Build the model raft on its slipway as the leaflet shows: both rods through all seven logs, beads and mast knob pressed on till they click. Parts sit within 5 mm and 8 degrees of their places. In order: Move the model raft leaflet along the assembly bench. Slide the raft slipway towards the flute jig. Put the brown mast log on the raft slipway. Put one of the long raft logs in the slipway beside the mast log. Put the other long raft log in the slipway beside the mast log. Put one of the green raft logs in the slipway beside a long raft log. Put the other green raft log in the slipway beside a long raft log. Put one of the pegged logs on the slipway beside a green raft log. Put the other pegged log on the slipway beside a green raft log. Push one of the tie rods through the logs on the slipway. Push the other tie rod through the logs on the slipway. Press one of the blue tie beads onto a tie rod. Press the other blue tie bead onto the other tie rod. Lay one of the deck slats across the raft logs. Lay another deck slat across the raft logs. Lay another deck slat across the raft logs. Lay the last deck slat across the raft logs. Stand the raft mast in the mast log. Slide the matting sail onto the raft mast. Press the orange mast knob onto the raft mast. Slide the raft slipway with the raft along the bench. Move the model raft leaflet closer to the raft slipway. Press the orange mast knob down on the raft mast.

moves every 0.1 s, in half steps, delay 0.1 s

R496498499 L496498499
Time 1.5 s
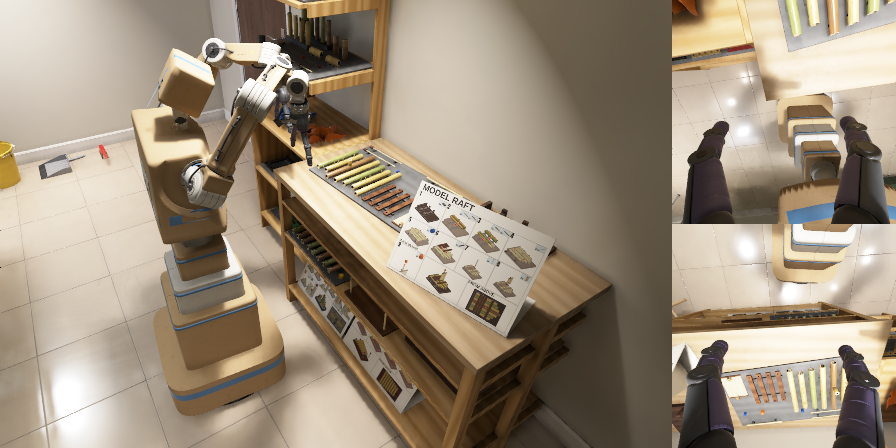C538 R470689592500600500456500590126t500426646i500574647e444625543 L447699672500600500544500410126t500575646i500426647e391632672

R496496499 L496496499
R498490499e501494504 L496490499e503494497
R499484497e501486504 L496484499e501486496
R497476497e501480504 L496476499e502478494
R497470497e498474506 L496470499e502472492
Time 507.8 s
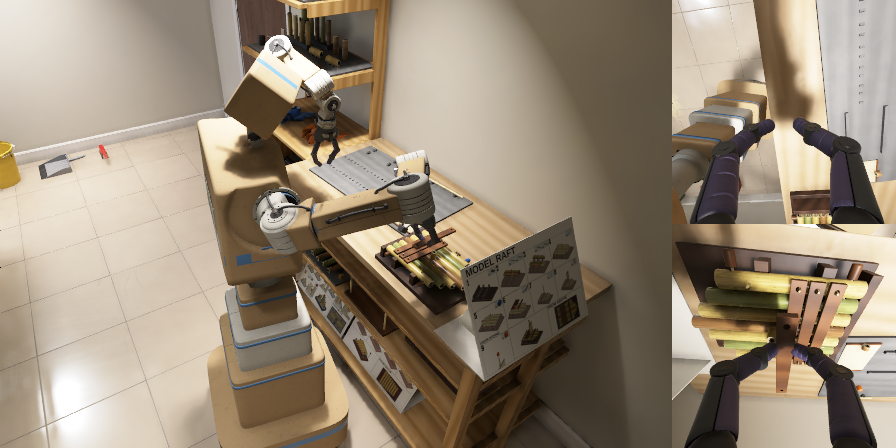C538 R569724514525595518443500582013t500486645i500515646e539643456 L491710611494600505588503547020t500519646i500482646e451623641

B502482490
hold
hold
hold
hold
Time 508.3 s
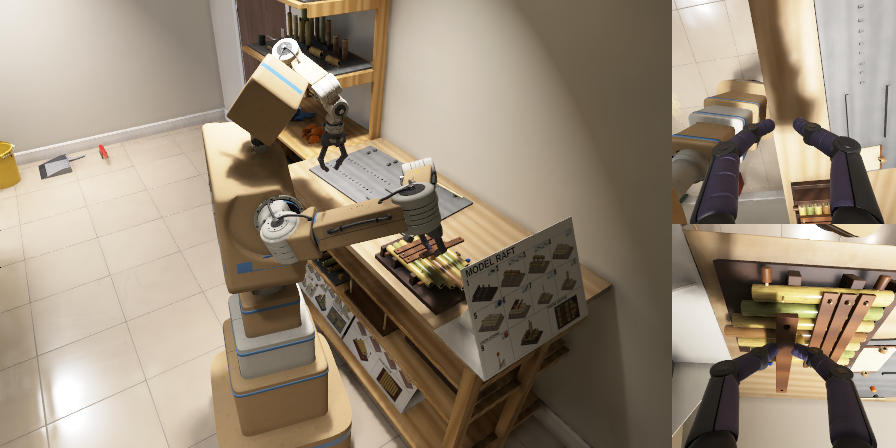C538 R571724506526595517445500584013t500486645i500515646e540643444 L496711605495600505589503545020t500519646i500482646e459623633

hold
hold
hold
R498500500
R498512498
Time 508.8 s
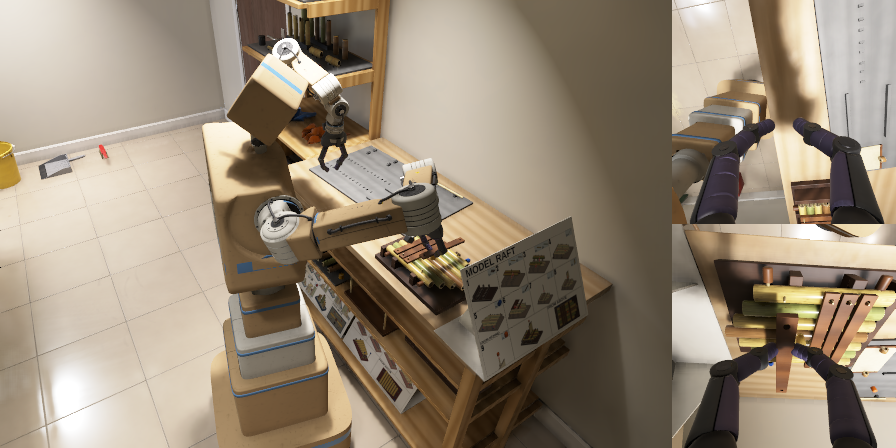C538 R572724506526595517445500584013t500486645i500515646e541643444 L496710604494600505589503545020t500519646i500482646e459623633

R498524496
R496528496
R496526496
hold
R498502498
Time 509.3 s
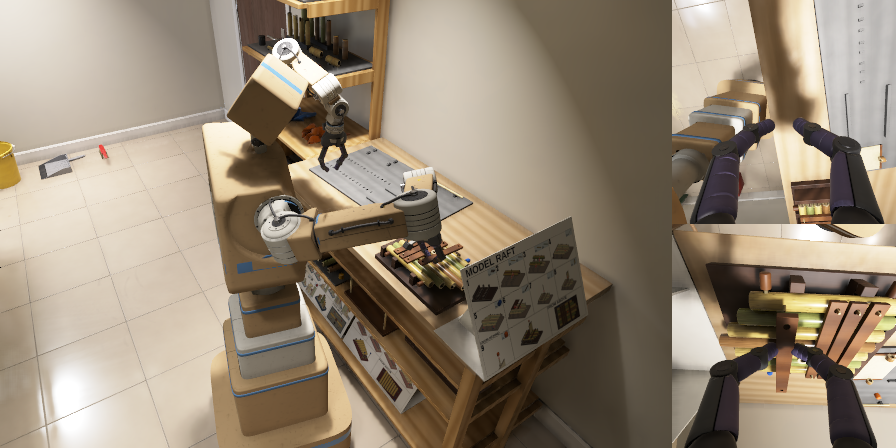C538 R571731506526595517445500584013t500486645i500515646e542647444 L496710604494600505589503545020t500519646i500482646e459623633

hold
hold
R498500498
R500504498502500498500
R500508496504498498500
R498510496504498498500
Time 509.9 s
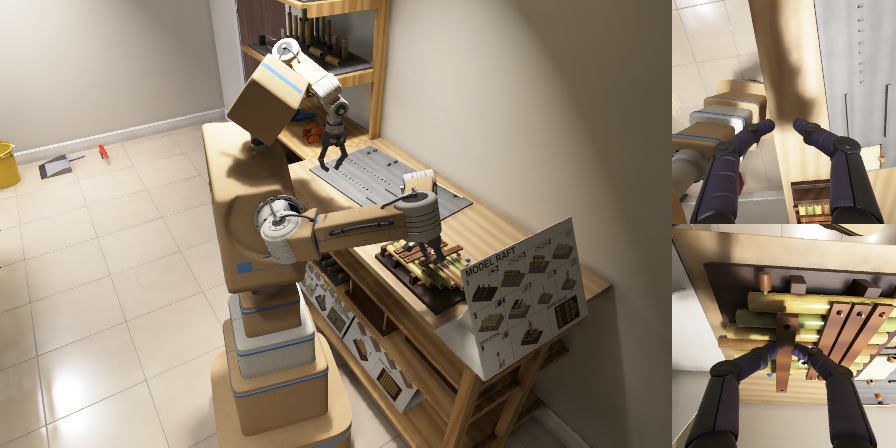C538 R572732505526595518445499583013t500486645i500515646e542648443 L496710605494600505589503545020t500519646i500482646e459623633

R498510496504500498500
R498508496
R500508496502500498500
R498508498
R498508500
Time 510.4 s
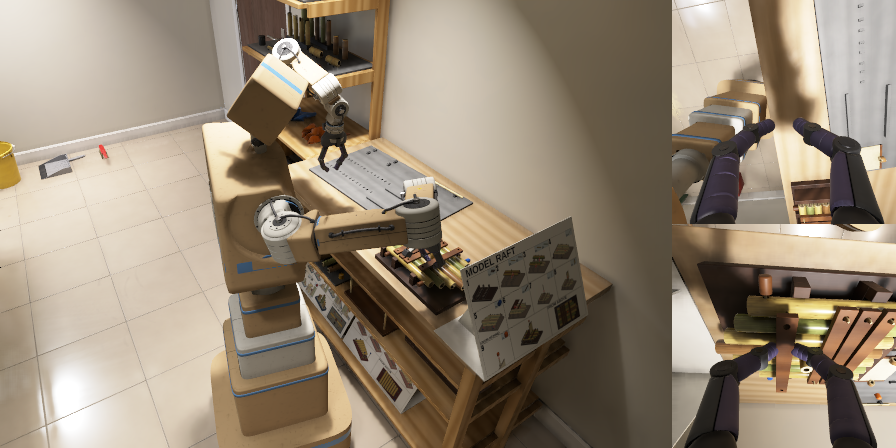C538 R572735505528594520445499583013t500486645i500515646e542650442 L496710604494600505589503545020t500519646i500482646e459623633

R498506500
R498506498
R498506498
R498506498
R498506498
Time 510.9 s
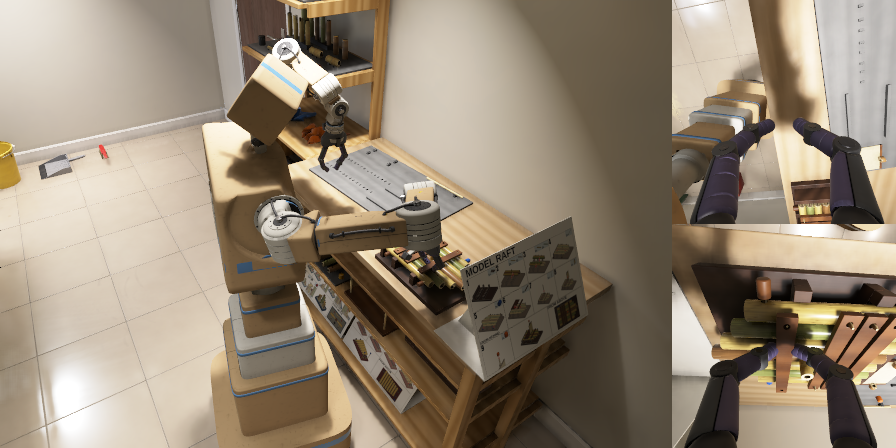C538 R572737505528594520445499583013t500486645i500515646e543651442 L496710604494600505589503545020t500519646i500482646e459623633

R498506498
hold
hold
Rt500526486i500459474
Rt500513494i500478490
Rt500499500i500500501
